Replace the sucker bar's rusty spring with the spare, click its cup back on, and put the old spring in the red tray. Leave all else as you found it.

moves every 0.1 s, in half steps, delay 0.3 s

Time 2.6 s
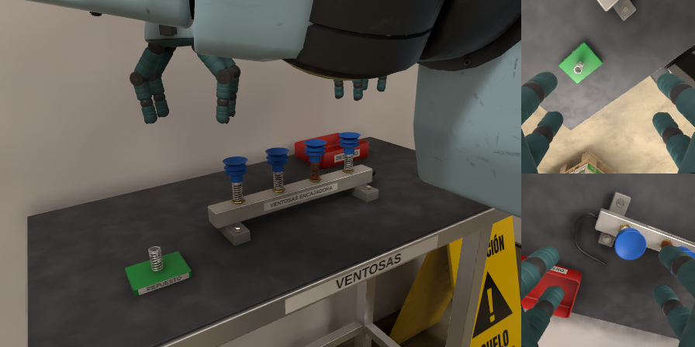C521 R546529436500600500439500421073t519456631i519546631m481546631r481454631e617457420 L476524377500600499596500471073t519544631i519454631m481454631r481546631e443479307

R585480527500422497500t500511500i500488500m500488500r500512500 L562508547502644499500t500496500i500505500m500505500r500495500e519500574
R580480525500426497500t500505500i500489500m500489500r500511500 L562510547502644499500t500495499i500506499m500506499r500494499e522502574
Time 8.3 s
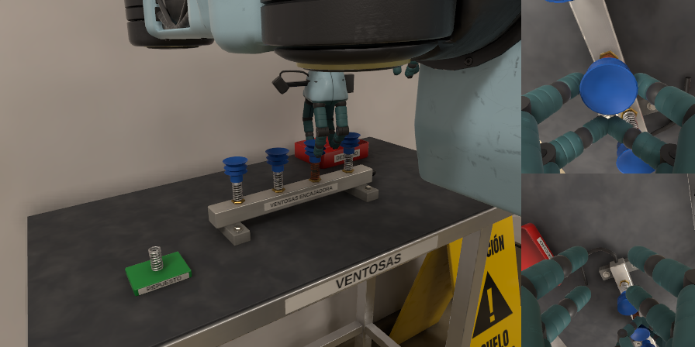C521 R570523444500600500515500401030t519477631i519523631m481523631r481477631e642464417 L525552421500600500485500599032t519524630i519476631m481495624r481505624e475493363

L502448493e499474498
L513458473e497476497
R499500498 L529484445e486488491
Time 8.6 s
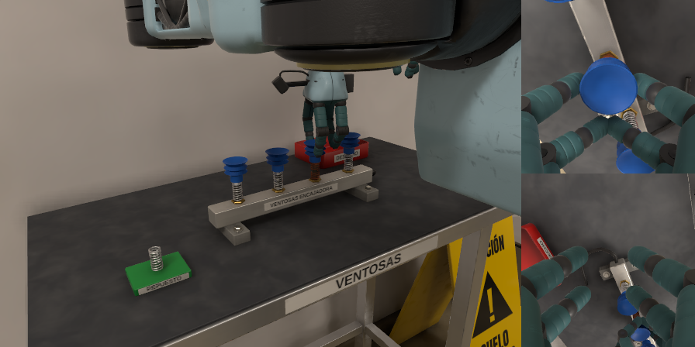C521 R570523445500600500515500401030t519477631i519523631m481523631r481477631e642464417 L525552421500600500485500599032t519524630i519476631m481495625r481505625e475493363

L542522421e482508489
L549556407e485522492
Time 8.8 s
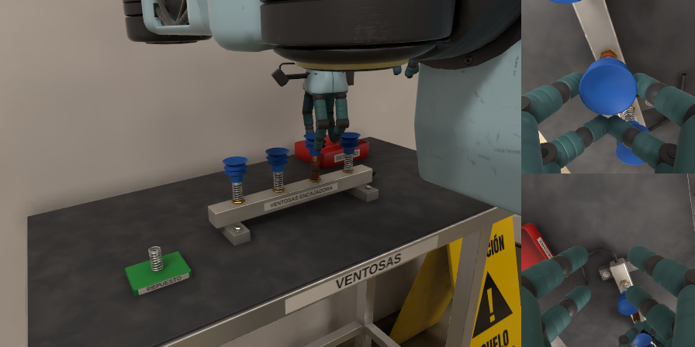C521 R570523444500600500515500401030t519477631i519523631m481523631r481477631e642464417 L525548421500600500485500599031t519523630i519476631m481495625r481505625e474491363

L547584408
L544604417
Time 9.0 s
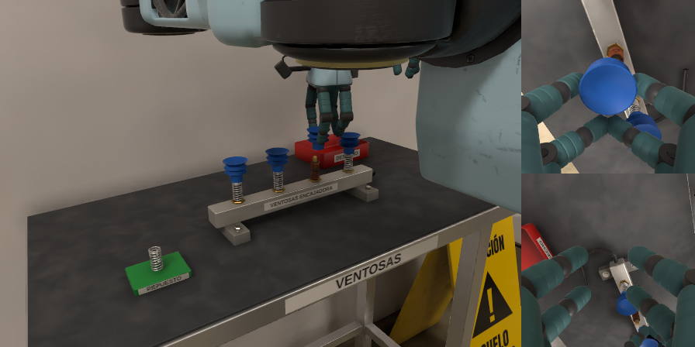C521 R570523444500600500515500401030t519477631i519523631m481523631r481477631e642464417 L527546418500600501485499599031t519523630i519476631m481495625r481505625e474489362

R500498497 L536608434
L525604452
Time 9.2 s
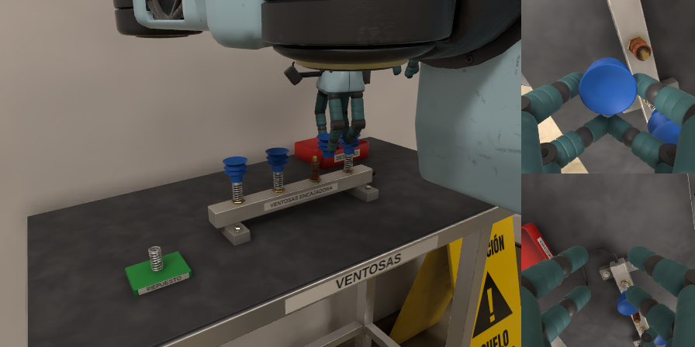C521 R570523444500600500515500401030t519477631i519523631m481523631r481477631e642464417 L531549411499600501485499599031t519523630i519476631m481495625r481505625e472490361

L515586468
L505564482
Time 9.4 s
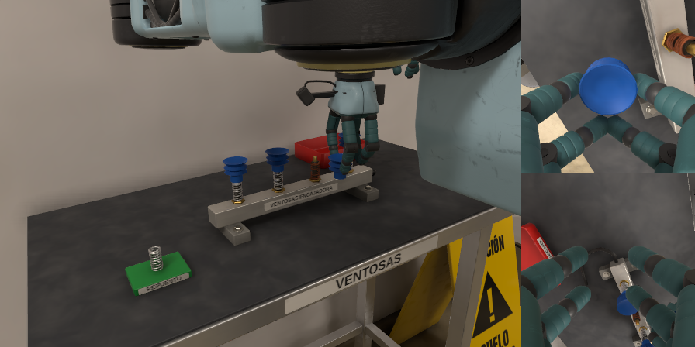C521 R570523444500600500515500401030t519477631i519523631m481523631r481477631e642464417 L534557404499600501485499599031t519523630i519476631m481495625r481505625e472494361

L502540490
L500522494
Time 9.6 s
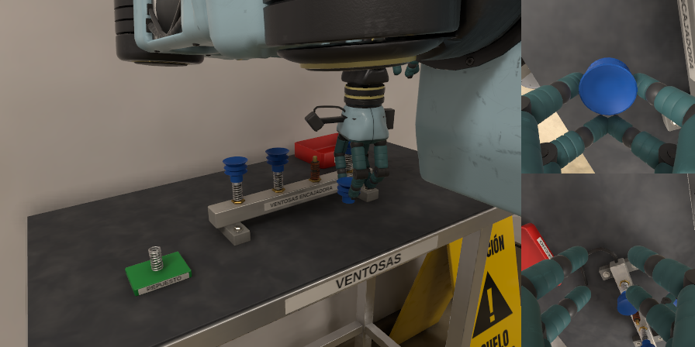C521 R570523444500600500515500401030t519477631i519523631m481523631r481477631e642464417 L537566400499600500485500599031t519523630i519476631m481495625r481505625e472498361

hold
hold
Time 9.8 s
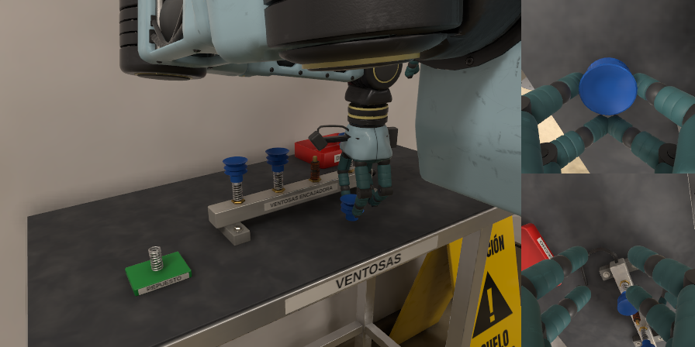C521 R570523444500600500515500401030t519477631i519523631m481523631r481477631e642464417 L538573398499600500485500599031t519523630i519476631m481495625r481505625e473502361

hold
L499498498t500479493i500532486m500514492r500486492
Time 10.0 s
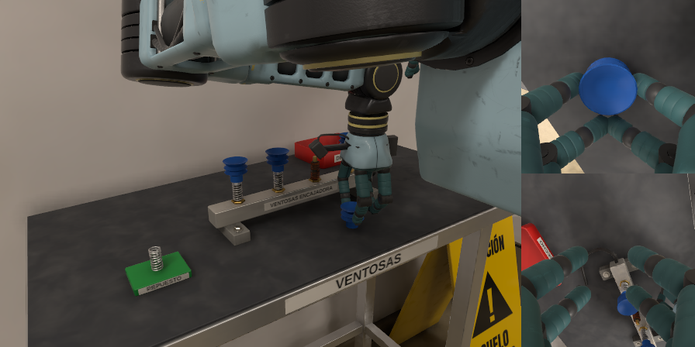C521 R570523444500600500515500401030t519477631i519523631m481523631r481477631e642464417 L538574398499600500485500599031t519523630i519476631m481495625r481505625e473503361

L499496498t500493498i500512497m500505497r500495497
Lt500501500i500499500m500499500r500501500
R496498495 L499494498t500503500i500497500m500497500r500503500
R486498491 L500484497t500505500i500496499m500495500r500505500
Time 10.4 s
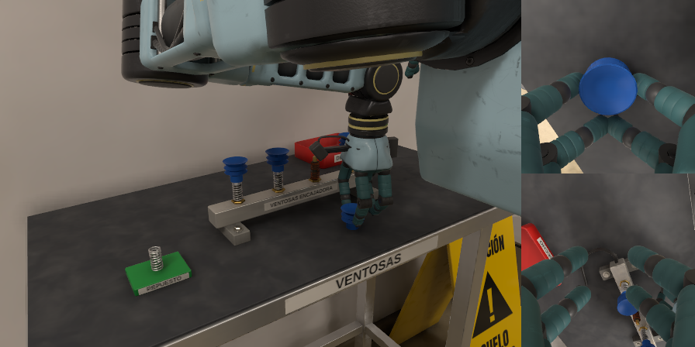C521 R570523444500600500515500401030t519477631i519523631m481523631r481477631e642464417 L538575398500600500485500599032t519524630i519476631m481495625r481505625e473503361

R469498482 L497468497t500511501i500490500m500481504r500519504
R438500469 L489438494i500492500m500479505r500521505e485464495
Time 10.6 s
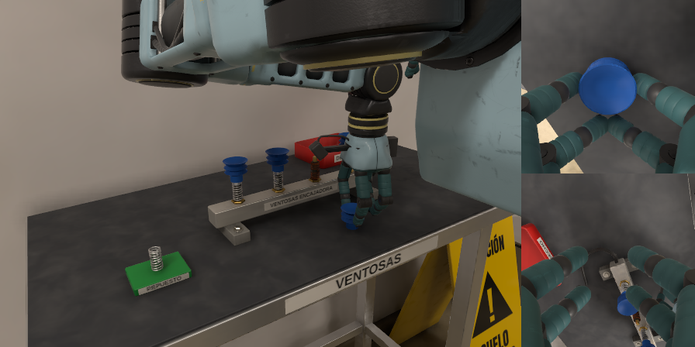C521 R570523444500600500515500401030t519477631i519523631m481523631r481477631e642464417 L538574398500600500485500599035t519525630i519474631m481493626r481507626e473503361

R409502457 L474412488t500503500i500496500m500481504r500519504
R389506448 L446402478t500499500m500488502r500512502
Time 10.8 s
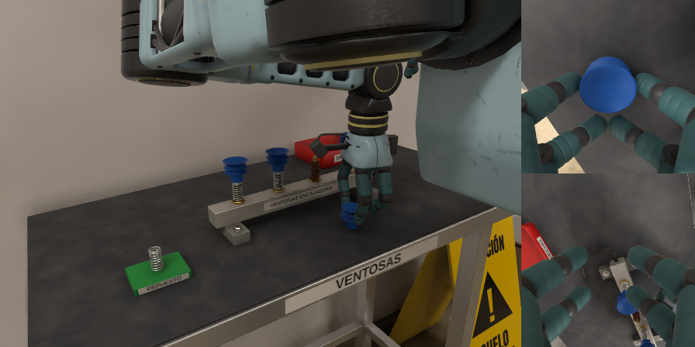C521 R569523444500600500515500401030t519477631i519523631m481523631r481477631e641464417 L538573398499600500485500599040t519528630i519472631m481491626r481509626e473502361

R376512441 L423406469i500501500
R372518439e385482508 L399422461m500496501r500504501
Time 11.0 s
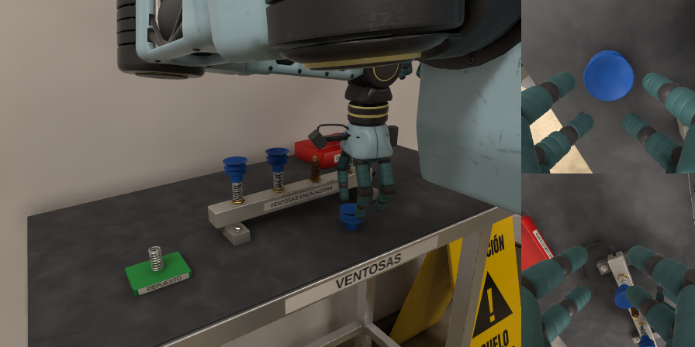C521 R564523442500600500515500401030t519477631i519523631m481523631r481477631e638463418 L537568398500600500485500599053t519535631i519466631m481477630r481523630e472501361

R372526439 L384440455
R375534439 L376456452
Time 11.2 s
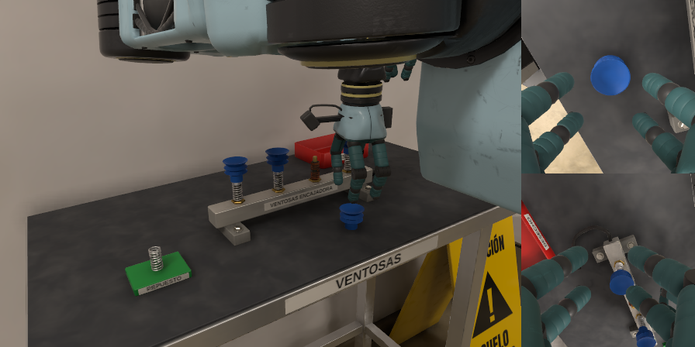C521 R556524438501600500515500401030t519477631i519523631m481523631r481477631e631461420 L533560397500600501485499599051t519534631i519466631m481470631r481530631e469496359

R379546441 L372470450e425482390
R385562444 L369480450
